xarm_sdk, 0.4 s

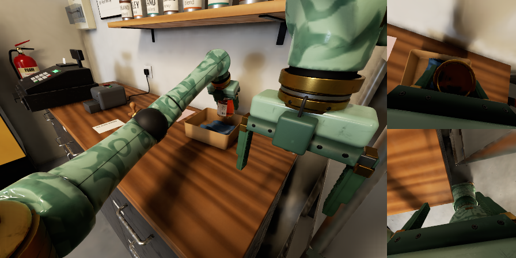R 405 80 1089, 0 0 -100, 0 -100 0, 110. L 761 381 1031, 55 5 -83, 10 -100 1, 69. Camera 192 61 1270, 65 58 -49, 67 -75 0
right.set_servo_cartesian([405.1, 80.5, 1089.4, -179.9, 0.0, -0.1])
right.set_gripper_position(850)
left.set_servo_cartesian([760.8, 380.7, 1031.2, 179.6, -33.7, 5.9])
left.set_gripper_position(537)

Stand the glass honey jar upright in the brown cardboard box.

right.set_servo_cartesian([404.7, 80.0, 1089.5, -179.9, 0.0, -0.1])
left.set_servo_cartesian([771.7, 409.9, 979.6, 180.0, -33.9, 5.7])
left.set_gripper_position(456)
